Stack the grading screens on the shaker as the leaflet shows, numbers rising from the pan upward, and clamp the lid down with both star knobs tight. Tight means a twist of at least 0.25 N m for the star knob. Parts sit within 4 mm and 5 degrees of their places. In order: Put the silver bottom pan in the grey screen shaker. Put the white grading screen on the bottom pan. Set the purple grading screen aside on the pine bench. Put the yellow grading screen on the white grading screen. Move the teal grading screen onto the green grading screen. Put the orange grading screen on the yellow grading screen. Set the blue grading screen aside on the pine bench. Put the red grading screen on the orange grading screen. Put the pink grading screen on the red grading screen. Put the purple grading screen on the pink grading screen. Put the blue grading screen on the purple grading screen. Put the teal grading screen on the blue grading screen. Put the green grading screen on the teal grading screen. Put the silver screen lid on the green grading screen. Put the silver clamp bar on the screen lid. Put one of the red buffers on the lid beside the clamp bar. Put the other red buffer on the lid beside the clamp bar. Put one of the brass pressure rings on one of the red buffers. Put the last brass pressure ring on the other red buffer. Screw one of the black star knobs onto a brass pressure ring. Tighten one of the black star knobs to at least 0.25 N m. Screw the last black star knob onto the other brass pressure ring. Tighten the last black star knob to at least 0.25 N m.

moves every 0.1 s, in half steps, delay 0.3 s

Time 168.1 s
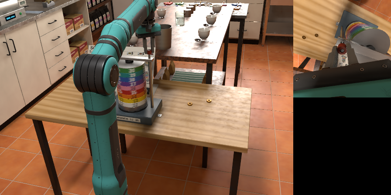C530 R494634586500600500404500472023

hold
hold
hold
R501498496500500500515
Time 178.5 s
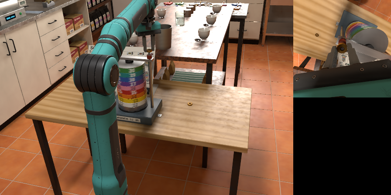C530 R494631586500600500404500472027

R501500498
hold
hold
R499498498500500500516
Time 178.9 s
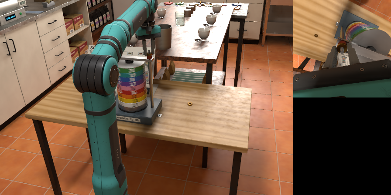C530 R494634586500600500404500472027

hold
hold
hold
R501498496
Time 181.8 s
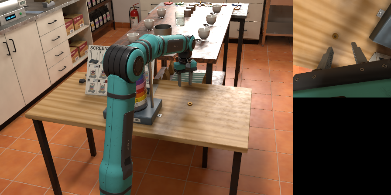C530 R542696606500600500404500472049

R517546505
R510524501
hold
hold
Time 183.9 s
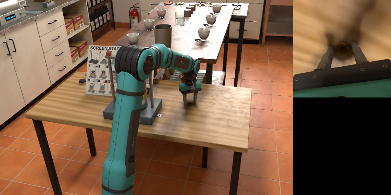C530 R546720608500600500404500472049

R499496498500500500467
R501498498
R501496498
R501486498
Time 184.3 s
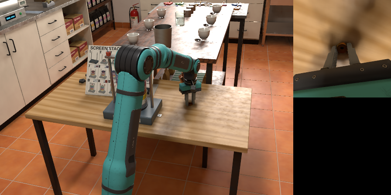C530 R546720608500600500404500472027

R499472498
R494446498
R484422497
R463394499
R441372501
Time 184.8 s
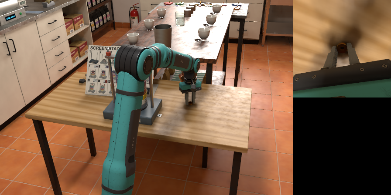C530 R546717608500600500404500472027

R422360502
R412354503
R408354502
R405354503
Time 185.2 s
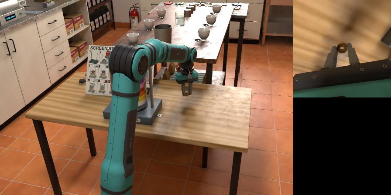C530 R539698608500600500404500472027

R406354501
R407354504
R405354503
R401358504
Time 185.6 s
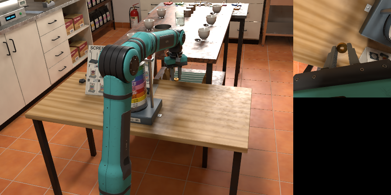C530 R524676609501600500404501472027

R393364502
R385370499
R376380497
R368392496
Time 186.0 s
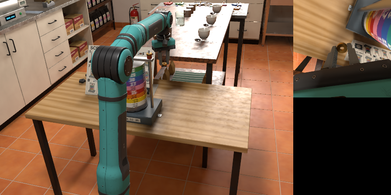C530 R508653610501600500404501472027

R358404493
R350416491
R345428489
R341438488
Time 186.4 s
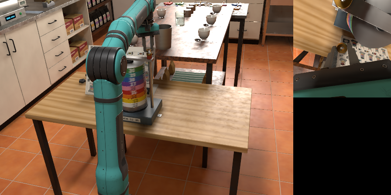C530 R487635610501600500404501472027

R347448488
R357460489
R379478487
R400494485
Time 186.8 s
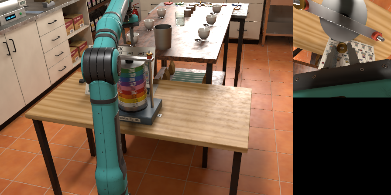C530 R463624609501600500404501472027

R429506485
R453510488
R475508493
hold
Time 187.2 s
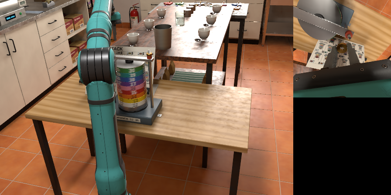C530 R445622607501600500404501472027

hold
hold
hold
R502502486
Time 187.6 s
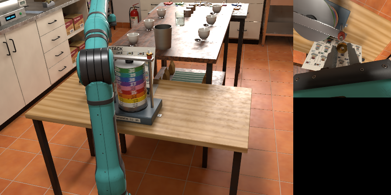C530 R442624607500600500404500472027

R504508478
R505514475
R506518481
R503522488
R502524494
R499528496
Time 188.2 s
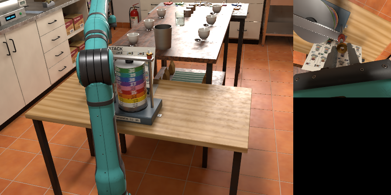C530 R442625604500600500404500472027

R499532496
R499530496
R501524496
R501514496
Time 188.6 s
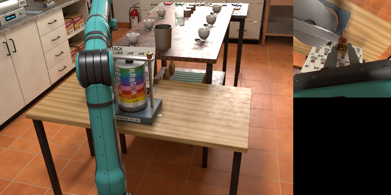C530 R443631603500600500404500472027

hold
R501500498
hold
hold
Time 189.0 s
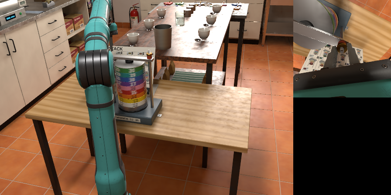C530 R443634603500600500404500472027

R501498498500500500516
hold
hold
hold
hold
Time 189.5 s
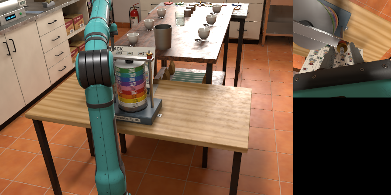C530 R443634603500600500404500472043

hold
R499486498
R499474498
R497462503502496501500
R492458512500490500500
R482476532500480500500
R469502553500472500522
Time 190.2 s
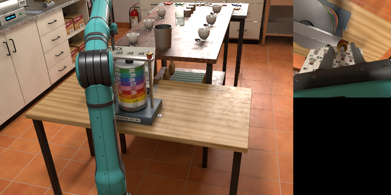C530 R443632603500600500404500472043

R451534574500462500500
R435556588500454500500
R421568596500450500500
R409572597500450500500
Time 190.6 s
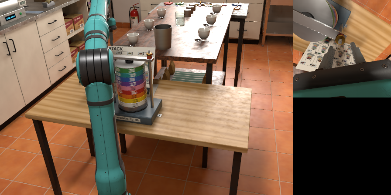C530 R439629609500600500408500461063

R402574594502450501500
R399572592502450501500
R399574590502450501500
R400574593501450501500
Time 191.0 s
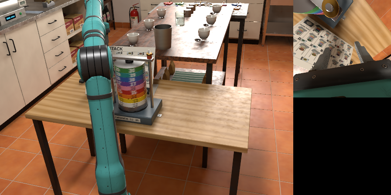C530 R427640625501600499422500438065

R401576593501448502500
R403574594500448500500
R403574592500448500500
R403576593500448500500
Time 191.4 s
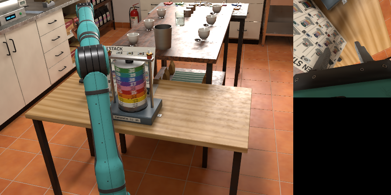C530 R411653640500600500442500418065

R403576591501446502500
R401576590501446502500
R403574590501446502500
R402574590500446500500
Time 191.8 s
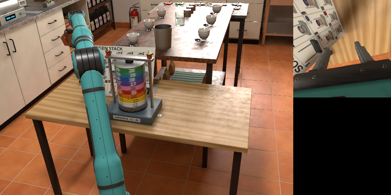C530 R395665655501600500468500405065

R405578591502446500500
R411582591502446500500
R428586590502448500500
R453590588500452500500
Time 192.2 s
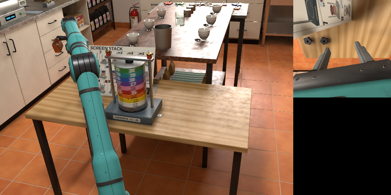C530 R380677670500600500498500400065

R490594579500462502500
R523592565500472502500
R551578547502486501500
R560560529502498501500
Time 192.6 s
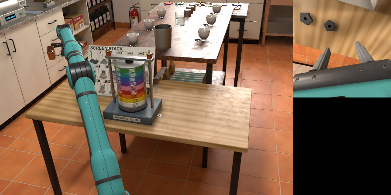C530 R369692685501600500527500404065

R550542514502504501500
R537526505500506500500
R521512501
R511504498
